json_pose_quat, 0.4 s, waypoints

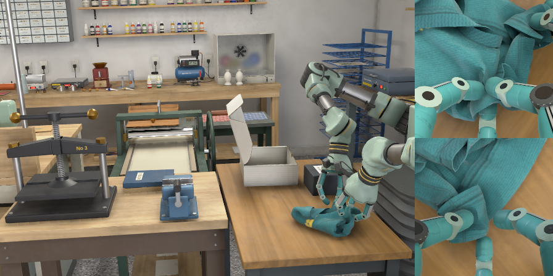R 380 -30 35, 16 31 -94, 33 -91 -25, 23, tips 0 -20 147, 17 9 146, -17 10 146. L 382 89 48, 17 -43 -89, -44 -84 32, 3, tips 0 11 145, 5 -5 143, -11 -2 143. Base. Camera 859 1251 622, -7 -96 -27, -100 8 -3
{"right": {"position": [0.380, -0.030, 0.035], "rotation": [0.144, -0.972, -0.152, -0.107], "gripper": 0.023, "thumb": [0.000, -0.020, 0.147], "index": [0.017, 0.009, 0.146], "middle": [-0.017, 0.010, 0.146]}, "left": {"position": [0.382, 0.089, 0.048], "rotation": [0.198, 0.949, -0.207, 0.131], "gripper": 0.003, "thumb": [0.000, 0.011, 0.145], "index": [0.005, -0.005, 0.143], "middle": [-0.011, -0.002, 0.143]}, "base": [0.000, 0.000, 0.000]}

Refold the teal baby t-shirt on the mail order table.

{"right": {"position": [0.378, -0.035, 0.041], "rotation": [0.145, -0.972, -0.152, -0.102], "gripper": 0.038, "thumb": [0.000, -0.028, 0.147], "index": [0.024, 0.014, 0.146], "middle": [-0.024, 0.014, 0.146]}, "left": {"position": [0.381, 0.093, 0.046], "rotation": [0.209, 0.917, -0.308, 0.145], "gripper": 0.014, "thumb": [0.000, -0.010, 0.132], "index": [-0.016, 0.009, 0.125], "middle": [0.015, 0.008, 0.125]}}
